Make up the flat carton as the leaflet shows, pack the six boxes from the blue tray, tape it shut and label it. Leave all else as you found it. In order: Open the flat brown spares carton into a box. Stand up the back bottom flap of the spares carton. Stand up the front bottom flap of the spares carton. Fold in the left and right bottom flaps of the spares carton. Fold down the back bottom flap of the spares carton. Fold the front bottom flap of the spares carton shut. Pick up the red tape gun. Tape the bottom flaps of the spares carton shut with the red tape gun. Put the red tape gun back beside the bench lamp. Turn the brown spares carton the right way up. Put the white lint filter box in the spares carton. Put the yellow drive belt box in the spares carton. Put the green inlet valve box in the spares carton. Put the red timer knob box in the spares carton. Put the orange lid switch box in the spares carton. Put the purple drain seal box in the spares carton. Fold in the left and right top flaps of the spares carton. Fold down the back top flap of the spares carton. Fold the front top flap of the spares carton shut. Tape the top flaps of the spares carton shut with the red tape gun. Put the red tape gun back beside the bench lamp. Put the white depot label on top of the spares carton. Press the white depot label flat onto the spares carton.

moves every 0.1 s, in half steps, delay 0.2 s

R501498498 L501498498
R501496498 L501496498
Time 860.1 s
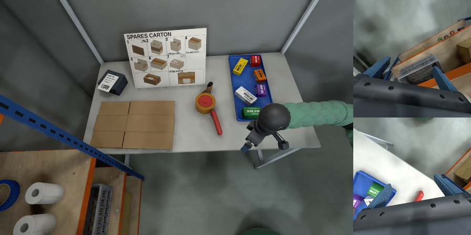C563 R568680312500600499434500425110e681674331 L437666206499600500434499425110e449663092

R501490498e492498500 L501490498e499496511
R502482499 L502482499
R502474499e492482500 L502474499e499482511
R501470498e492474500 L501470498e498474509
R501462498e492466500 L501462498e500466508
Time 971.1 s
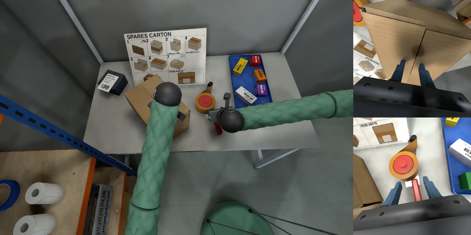C563 R534691355488575565598500519056e666633329 L471662346474590536419500442036e462657210

R501550502
R501542504
R501530504
R500518500
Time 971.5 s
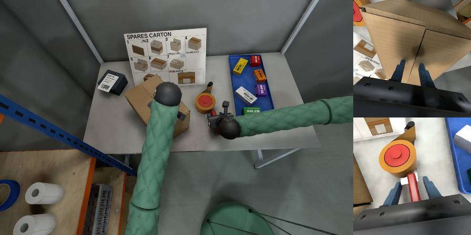C563 R535705355488574566598499519056e665638325 L471662346474590536419500442036e462657210

R500506500
R499500498
hold
hold
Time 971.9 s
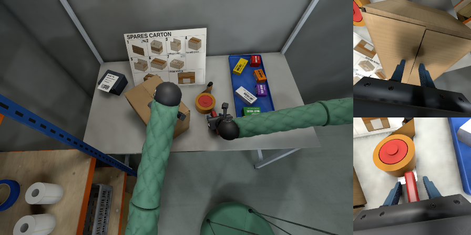C563 R535707356488574566598499519056e665638325 L471662346474590536419500442036e462657210

R499498498500500500460
R499498498500500500460
R499498498500500500460
R499496498500500500472
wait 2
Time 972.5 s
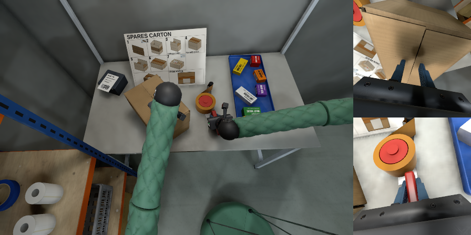C563 R535708356488574566598499519022e665638325 L471662346474590536419500442036e462657210

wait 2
R497480497
R497462497
R496438501501500504500
R496422501498500509500
R495416504490498515500
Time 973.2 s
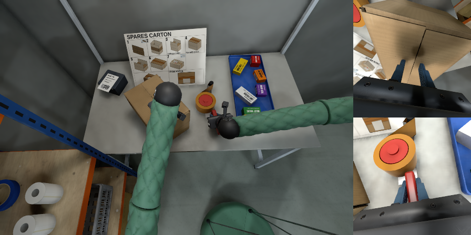C563 R535704356488575565598499519022e665637325 L471662346474590536419500442036e462657210

R494424502483498521500
R492426502482500526500
R492426502482500526500
R491424505482498526500
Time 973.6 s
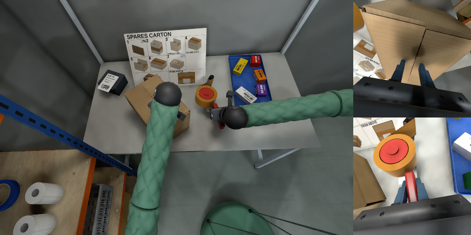C563 R534686356478580556597514519022e673630329 L471662346474590536419500442036e462657210

R489422505482500526500
R486420508480502524500
R480420512477504523500
R479422514476504519500
